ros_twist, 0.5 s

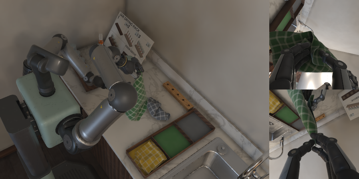R 492 -81 1366, 64 -6 -76, 36 90 24, 0, tips 0 -7 145, 23 -1 145, 0 11 150, -23 -1 145. L 514 -34 1128, 45 -89 11, 41 32 85, 26, tips 0 22 145, 23 -21 147, 0 -21 147, -23 -21 147. Base. Camera -118 -777 2320, 42 49 -76, 81 -58 8

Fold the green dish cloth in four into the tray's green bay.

right_twist: {linear: {x: 0.000, y: 0.000, z: 0.000}, angular: {x: 0.00, y: 0.00, z: 0.00}}
right_gripper: {position: 0.000}
right_thumb: {thumb_x: 0.000, thumb_y: 0.000, thumb_z: 0.000}
right_index: {index_x: 0.000, index_y: 0.000, index_z: 0.000}
right_middle: {middle_x: 0.000, middle_y: 0.000, middle_z: 0.000}
right_ring: {ring_x: 0.000, ring_y: 0.000, ring_z: 0.000}
left_twist: {linear: {x: 0.000, y: 0.000, z: 0.000}, angular: {x: 0.00, y: 0.00, z: 0.00}}
left_gripper: {position: 0.013}
left_thumb: {thumb_x: 0.000, thumb_y: -0.015, thumb_z: 0.000}
left_index: {index_x: 0.000, index_y: 0.012, index_z: 0.000}
left_middle: {middle_x: 0.000, middle_y: 0.010, middle_z: 0.000}
left_ring: {ring_x: 0.000, ring_y: 0.011, ring_z: 0.000}
cmd_vel: {linear: {x: 0.000, y: 0.000}, angular: {z: 0.000}}
